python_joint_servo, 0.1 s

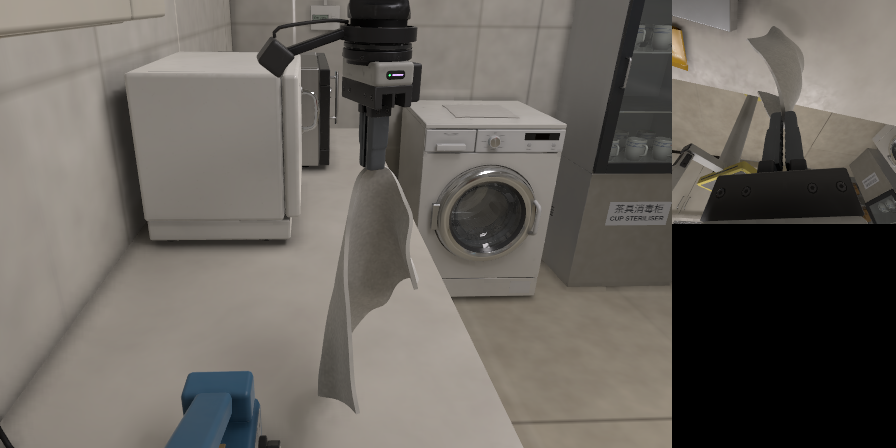R joints -39 25 83 0 72 -28, 497 309 320, 1 0 -100, 92 -39 1, 3. Camera 190 705 461, 61 -68 -40, -74 -67 1
arm.servo_j([-0.675, 0.430, 1.450, -0.003, 1.255, -0.490])
arm.gripper.move(0.003)

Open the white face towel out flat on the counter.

arm.servo_j([-0.770, 0.381, 1.497, 0.004, 1.261, -0.266])
arm.gripper.move(0.005)
